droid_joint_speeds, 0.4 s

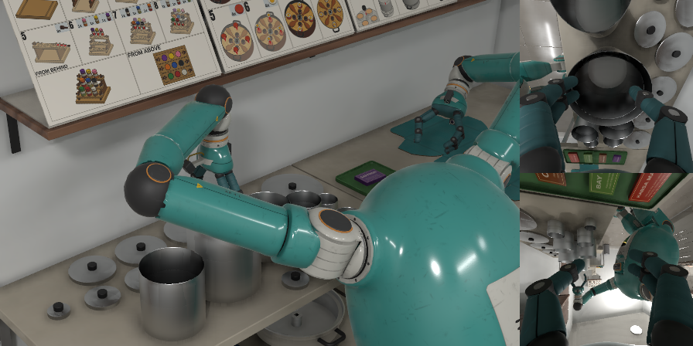R joints 45 121 -44 84 -11 100 -35, 343 -442 187, -21 79 -58, -97 -26 -1, 62, tips 0 -40 145, 12 39 147, -12 39 147. L joints 132 82 -78 117 -65 96 66, 427 208 216, 0 0 -100, 100 0 0, 73, tips 0 42 146, 12 -48 146, -12 -48 146. Torso joints 367. Base. Camera -751 1185 1110, 64 -60 -47, -68 -73 1

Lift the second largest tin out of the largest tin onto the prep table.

[0.00, 0.01, 0.00, 0.00, 0.01, 0.00, 0.00, 0.51, 0.000, 0.000, 0.000, 0.000, 0.000, 0.000, 0.000, 0.000, 0.000, -0.08, -0.22, -0.14, 0.05, -0.16, -0.24, 0.18, 0.43, 0.000, 0.000, 0.000, 0.000, 0.000, 0.000, 0.000, 0.000, 0.000, -0.004, 0.000, 0.000, 0.000]
